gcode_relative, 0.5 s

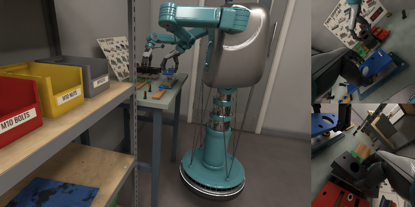R 523 -134 926, 1 -1 -100, 28 96 0, 51, tips 16 14 125, 24 79 125, 6 79 126. L 354 -22 940, -2 3 -100, -99 15 3, 51, tips 15 -14 124, 21 -79 125, 4 -79 125. Base. Camera 286 1223 1210, 11 -92 -37, -99 -13 3

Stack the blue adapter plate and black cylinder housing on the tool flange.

T1 G91 G1 X0.0 Y0.0 Z0.0 A0.0 B0.0 C0.0 S35.7
T2 G91 G1 X-1.1 Y-0.6 Z-29.0 A0.0 B0.0 C0.0 S36.0
